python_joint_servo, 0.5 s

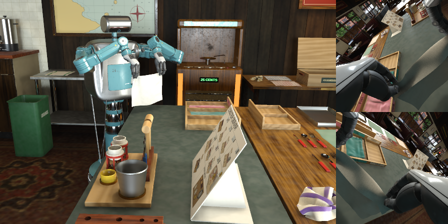R joints 87 28 -62 113 54 -104 67, 500 -92 254, 0 0 -100, 100 5 0, 0, tips 16 38 124, 21 52 125, 5 53 124. L joints 87 30 -62 114 55 -103 67, 498 101 254, 0 0 -100, -100 5 0, 0, tips 17 -41 122, 21 -56 125, 4 -56 124. Torso joints 323. Base. Camera 2188 -1081 601, -77 57 -28, 59 81 1
right.servo_j([1.517, 0.488, -1.074, 1.966, 0.937, -1.816, 1.163])
right.gripper.move(0.000)
right.move_thumb(0.016, 0.038, 0.124)
right.move_index(0.021, 0.052, 0.125)
right.move_middle(0.005, 0.053, 0.124)
left.servo_j([1.525, 0.523, -1.080, 1.986, 0.958, -1.803, 1.168])
left.gripper.move(0.000)
left.move_thumb(0.017, -0.041, 0.122)
left.move_index(0.021, -0.056, 0.125)
left.move_middle(0.004, -0.056, 0.124)
torso.move(0.323)
base.move(0.000, 0.000, 0.000)

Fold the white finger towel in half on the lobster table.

right.servo_j([1.518, 0.487, -1.074, 1.966, 0.938, -1.818, 1.163])
right.move_thumb(0.017, 0.052, 0.119)
right.move_index(0.020, 0.044, 0.121)
right.move_middle(0.005, 0.049, 0.123)
left.servo_j([1.525, 0.523, -1.080, 1.989, 0.957, -1.803, 1.170])
left.move_thumb(0.016, -0.051, 0.118)
left.move_index(0.021, -0.048, 0.122)
left.move_middle(0.004, -0.054, 0.123)
base.move(0.006, 0.120, -0.309)
